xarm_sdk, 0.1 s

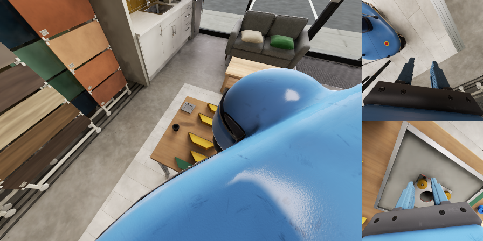R 85 -758 92, 0 0 -100, -43 -90 0, 40. L 90 532 31, 0 0 -100, 38 93 0, 40. Base. Camera 83 -47 854, 41 -36 -84, -66 -75 0
right.set_servo_cartesian([84.9, -758.5, 92.3, 180.0, 0.1, -25.6])
right.set_gripper_position(365)
left.set_servo_cartesian([90.2, 531.6, 31.0, 179.9, -0.1, 157.8])
left.set_gripper_position(363)
base.move(0.0, 0.0, 0.0)

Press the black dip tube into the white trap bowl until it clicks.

right.set_servo_cartesian([93.1, -749.4, 106.8, 180.0, 0.1, -23.8])
left.set_servo_cartesian([90.3, 531.9, 30.9, 179.9, -0.1, 157.8])
base.move(0.1, 0.1, 0.0)
